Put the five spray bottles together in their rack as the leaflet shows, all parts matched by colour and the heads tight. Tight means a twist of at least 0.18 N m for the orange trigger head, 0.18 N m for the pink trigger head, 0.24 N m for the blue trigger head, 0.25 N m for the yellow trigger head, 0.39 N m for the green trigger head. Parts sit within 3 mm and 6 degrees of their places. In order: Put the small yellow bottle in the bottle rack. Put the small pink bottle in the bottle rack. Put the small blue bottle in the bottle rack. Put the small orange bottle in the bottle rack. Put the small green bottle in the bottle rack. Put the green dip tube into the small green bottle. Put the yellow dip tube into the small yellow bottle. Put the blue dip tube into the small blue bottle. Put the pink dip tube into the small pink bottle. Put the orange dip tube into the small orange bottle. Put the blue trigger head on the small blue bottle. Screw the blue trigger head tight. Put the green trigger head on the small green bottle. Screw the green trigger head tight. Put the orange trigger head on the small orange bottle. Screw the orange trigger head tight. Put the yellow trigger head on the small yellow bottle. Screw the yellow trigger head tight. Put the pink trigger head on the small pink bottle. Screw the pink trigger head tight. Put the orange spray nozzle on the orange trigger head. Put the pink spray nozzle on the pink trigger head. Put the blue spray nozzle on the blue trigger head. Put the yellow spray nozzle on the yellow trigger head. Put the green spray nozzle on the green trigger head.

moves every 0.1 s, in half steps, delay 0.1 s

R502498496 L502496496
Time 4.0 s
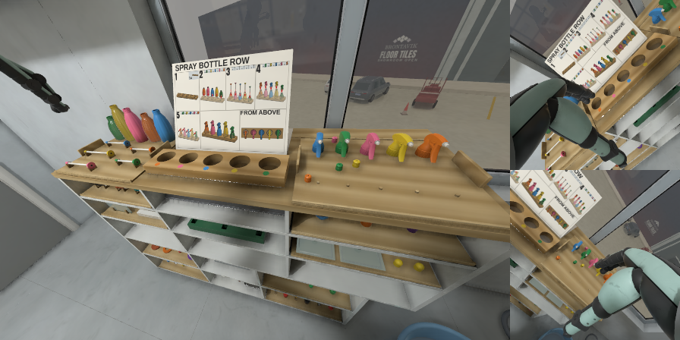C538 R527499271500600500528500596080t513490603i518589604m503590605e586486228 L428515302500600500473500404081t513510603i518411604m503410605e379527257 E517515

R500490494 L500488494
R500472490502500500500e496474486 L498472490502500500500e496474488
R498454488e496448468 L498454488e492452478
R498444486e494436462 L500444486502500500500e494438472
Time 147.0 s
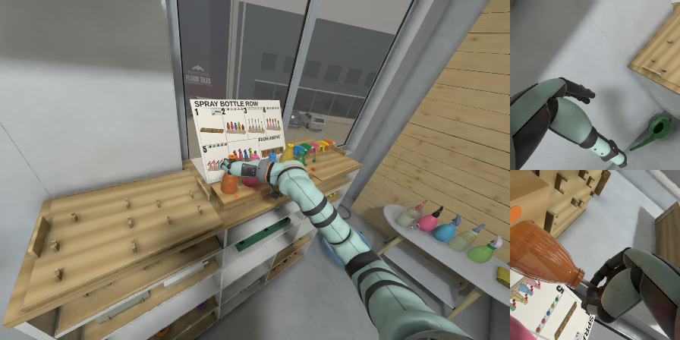C533 R495572365454520587411490455000t515530590i516545592m505536557e589601307 L390523239500600500551500414081t513510603i518411604m503410605e395527163 E469519

R502502498t500501500i500499500
Rt500499500i500501500
Rt500498500i500501500
Rt500498500i500502500
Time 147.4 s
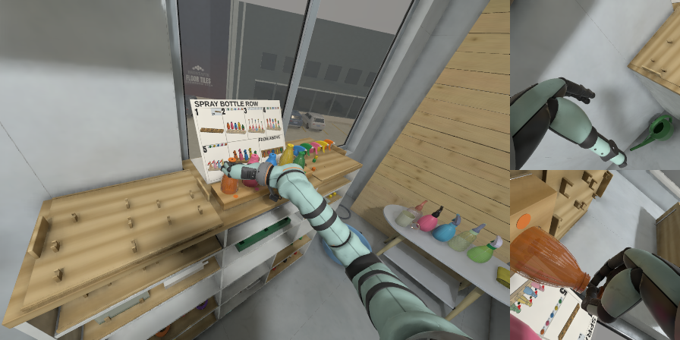C533 R495574365454520587411490455000t515529590i516546593m505536557e589602306 L390523239500600500551500414081t513510603i518411604m503410605e395527163 E469519

Rt500497500i500503500
Rt500495500i499507499m500500501
Rt499490501i498512499m500500503
Rt499491500i498511499m500500504
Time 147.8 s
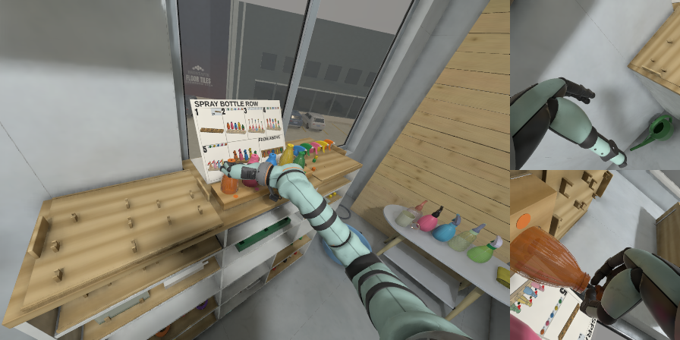C533 R495574365454520587411490455004t515526590i515549592m505536557e589602306 L390523239500600500551500414081t513510603i518411604m503410605e395527163 E469519

Rt499495500m500500504
Rt500499500
Ri500501500
Rm500500501
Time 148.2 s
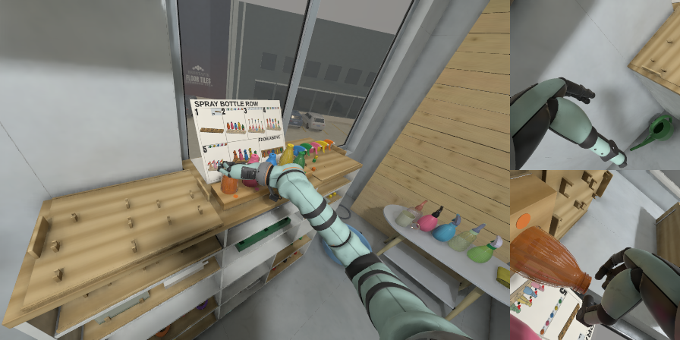C533 R495574365454520587411490455017t514519591i514560591m505536562e589602306 L390523239500600500551500414081t513510603i518411604m503410605e395527163 E469519

hold
hold
hold
hold
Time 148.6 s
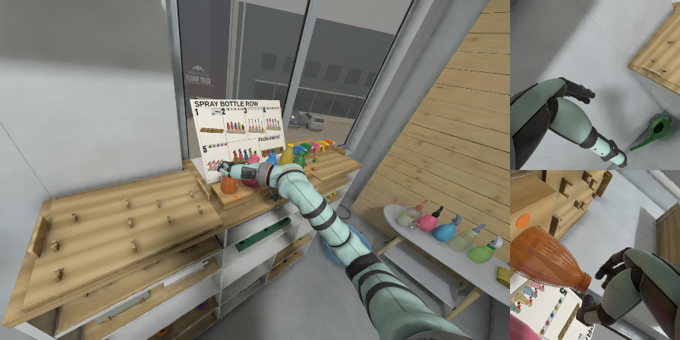C533 R495574365454520587411490455017t514519591i514560591m505536562e589602306 L390523239500600500551500414081t513510603i518411604m503410605e395527163 E469519

hold
hold
Rt500498500i500501500
R502488494
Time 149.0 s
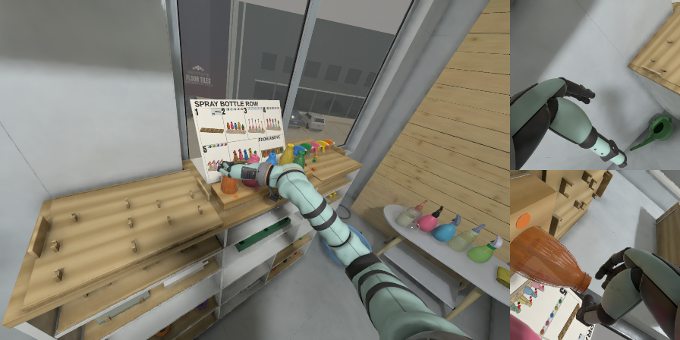C533 R495574365454520587411490455017t514519591i514560591m505536562e589602306 L390523239500600500551500414081t513510603i518411604m503410605e395527163 E469519

R504476492i500501500
R506454492
R506432492e497466526
R504416494e492454534
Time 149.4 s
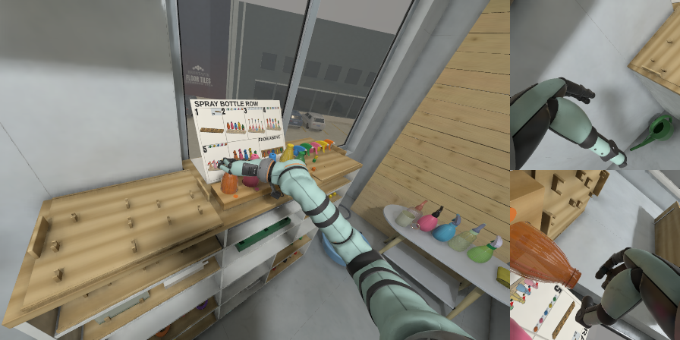C533 R495569364454520587411490455019t514517591i514561591m505536562e590599308 L390523239500600500551500414081t513510603i518411604m503410605e395527163 E469519

R502410496e492444536
R502426496
R502450498
R502474498
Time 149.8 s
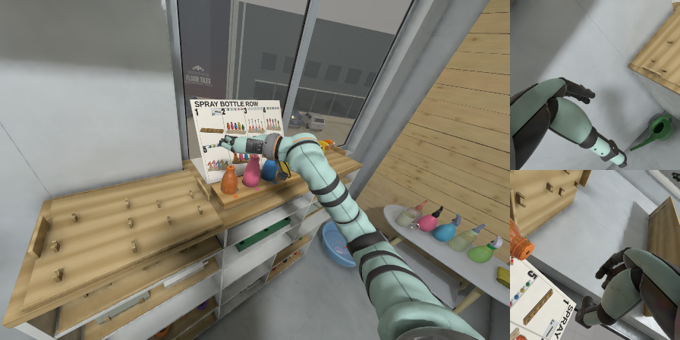C533 R496550363454520586411490455019t514517591i514561591m505536562e588586316 L390523239500600500551500414081t513510603i518411604m503410605e395527163 E469519

hold
hold
hold
B500495501
B500486502
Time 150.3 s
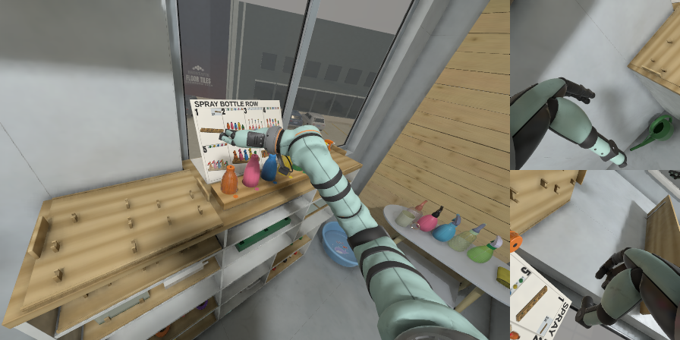C533 R496549363454520586411490455019t514517591i514561591m505536562e589586317 L390523239500600500551500414081t513510603i518411604m503410605e396527163 E469519

R506498502 B501477504
B502468506
B502459507
B502451508
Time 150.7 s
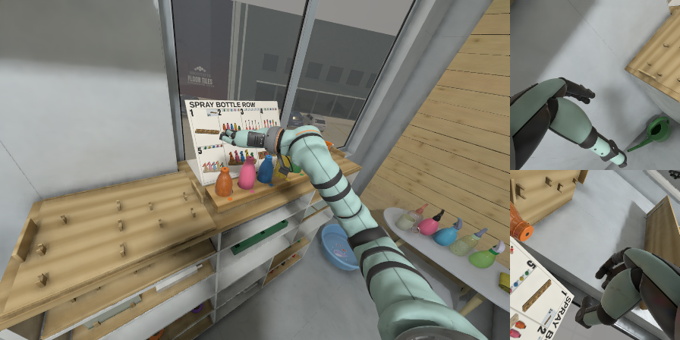C533 R496548364454520587411490455019t514517591i514561591m505536562e591586318 L391523239500600500551500414081t513510603i518411604m503410605e399527164 E469519

B503445509
B504441510
B504437510
B503434511
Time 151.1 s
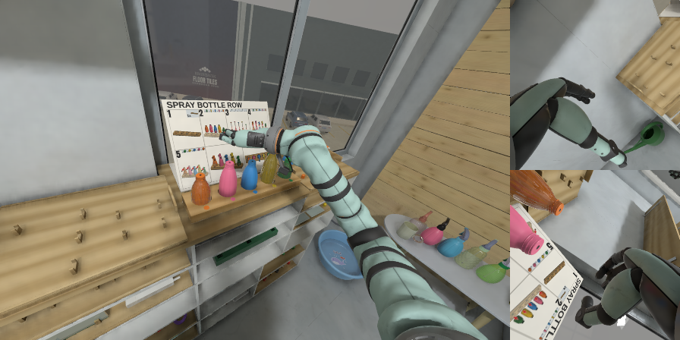C533 R496549363454520587411490455019t514517591i514561591m505536562e591586319 L390523239500600500551500414081t513510603i518411604m503410605e399527165 E469519

B503433511
B504434511
B504435511
B503439510
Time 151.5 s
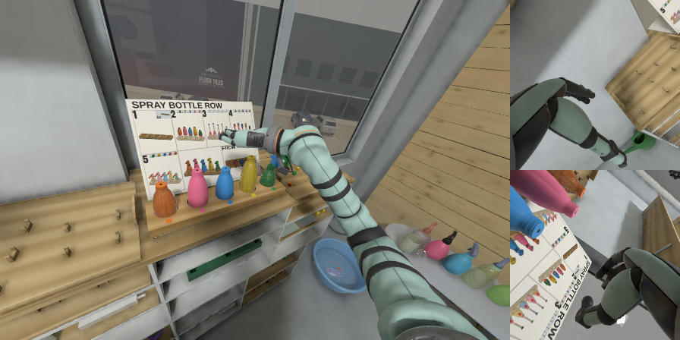C533 R495548363454520587411490455019t514517591i514561591m505536562e588586317 L390523239500600500551500414081t513510603i518411604m503410605e395527163 E469519

B503444509
B503450508
B502457507
B502466506
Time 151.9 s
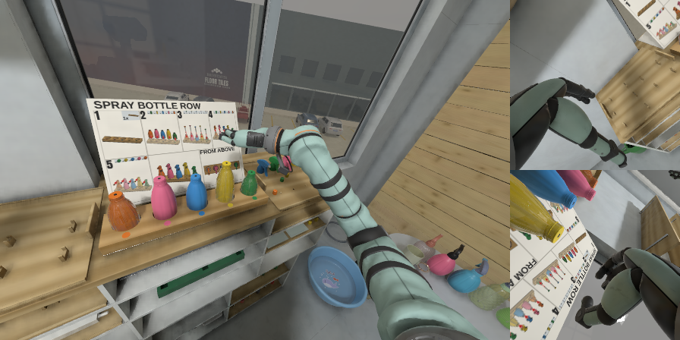C533 R495549363454520586411490455019t514517591i514561591m505536562e589586317 L390523239499600500551500414081t513510603i518411604m503410605e396527163 E469519

B502474505
B501483503
hold
hold
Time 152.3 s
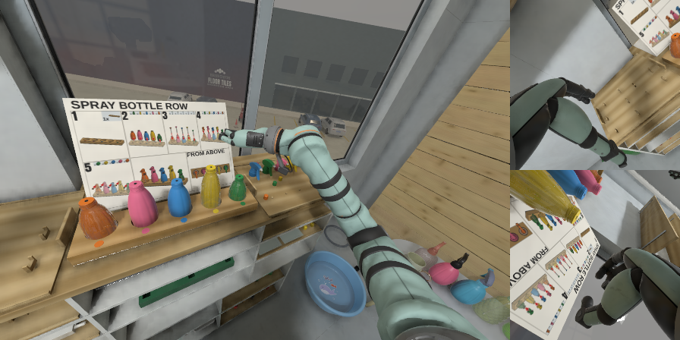C533 R495549363454520586411490455019t514517591i514561591m505536562e587586316 L390523239499600500551500414081t513510603i518411604m503410605e394527162 E469519

hold
hold
hold
hold
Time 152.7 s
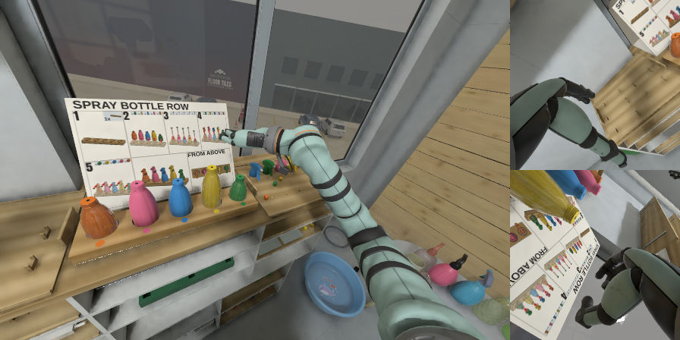C533 R496548363454520587411490455019t514517591i514561591m505536562e589586317 L390523239500600500551500414081t513510603i518411604m503410605e396527163 E469519

hold
hold
hold
Rt500499502i500503504m500500503
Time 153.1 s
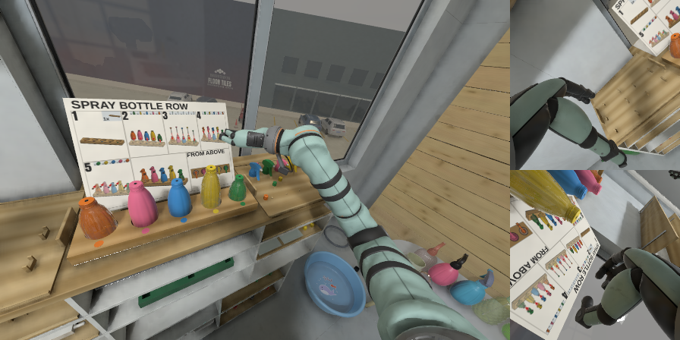C533 R496549363454520586411490455019t514517591i514561591m505536562e588586316 L390523239500600500551500414081t513510603i518411604m503410605e395527163 E469519

Rt500493510i500511511m499503517
Rt500482513i502520513m498520535
Rt501476510i503522508m498540537
Rt499480503i504512502m499549524
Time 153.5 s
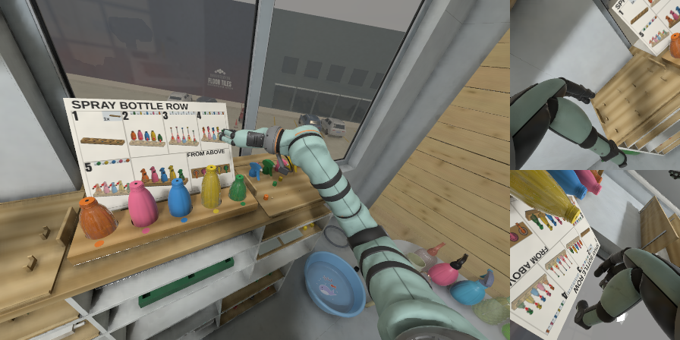C533 R496549363454520586411490455035t514509600i514574603m504540581e588586316 L390523239500600500551500414081t513510603i518411604m503410605e395527163 E469519

Ri503507499m500531508
Rm500518500
hold
hold
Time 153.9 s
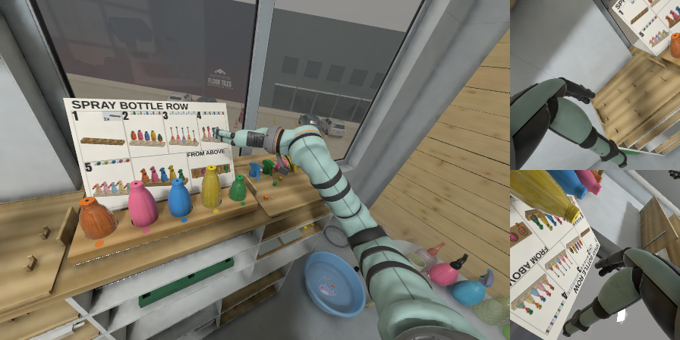C533 R496549363454520586411490455080t513490603i518589604m503585605e588586316 L390523239500600500551500414081t513510603i518411604m503410605e395527163 E469519

L500498498
L496504500500502502500
L492512502502506506500
L486518509502510510500
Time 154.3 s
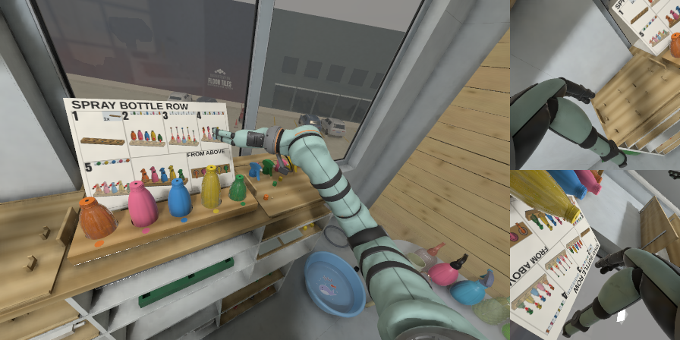C533 R495549363454520586411490455080t513490603i518590604m503589605e588586316 L390524239499600500550501413081t513510603i518411604m503410605e395528163 E469519

L485526517503516514500e481532515
L489532529505522518500e475542523
L496536544505528522500e474544535
L507538560503534528500e472546549
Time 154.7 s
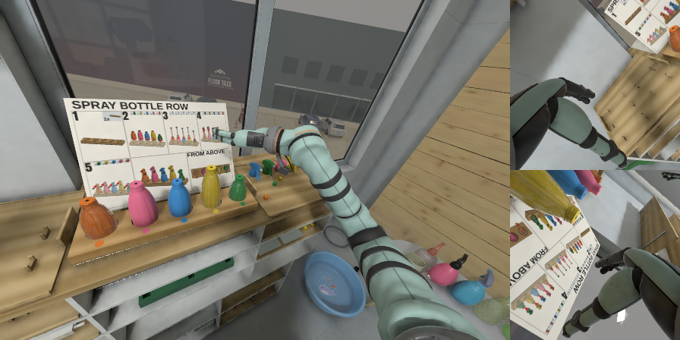C533 R495549363454520586411490455080t513490603i518590604m503590605e588586316 L386531245487599503536508407081t513510603i518411604m503410605e389538167 E469519

L524538581506540534500e471548569
L537540604508538536500e474546587
L548542624510534534500e481538603
L564544637512532534500e489536617
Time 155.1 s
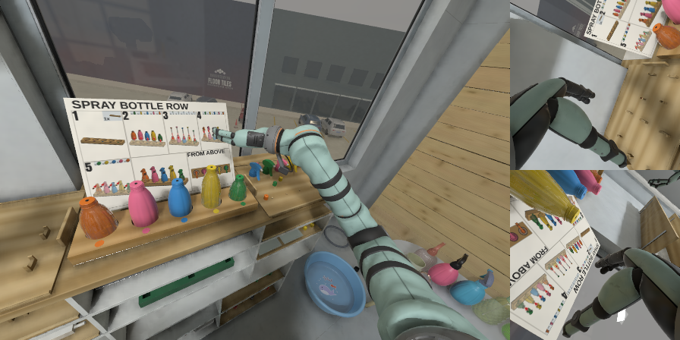C533 R496549363454520587411490455080t513490603i518590604m503590605e588586316 L389540266465593512506515401081t513510603i518411604m503410605e383546186 E469519

L586542640516532535500e504524624
L608540635518532539500e515512621
L630536624520536541500e532500625
L649532609522540543500e539492616
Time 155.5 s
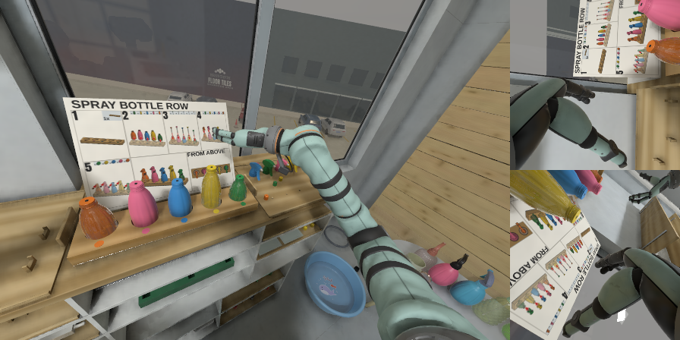C533 R496549363454520587411490455080t513490603i518590604m503590605e589586316 L407550298444577530477521405081t513510603i518411604m503410605e385548213 E469519

L660530589524544547500e549484608
L661530565524546549500e556478596
L658530541522548547500e558474582
L647532521520548543500e559472567
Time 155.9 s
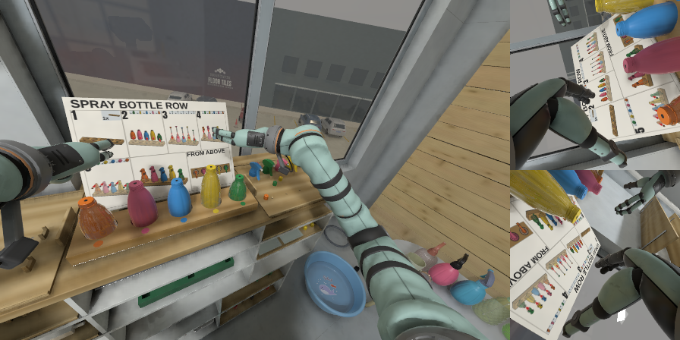C533 R496548363454520587411490455080t513490603i518590604m503590605e588586316 L441556319435547560440517422081t513510603i518411604m503410605e396541235 E469519

L625536510518542537500e552476554
L600538504515536531500e546478542
L572540499511528522500e537490532
L550532498507520514500e527498523
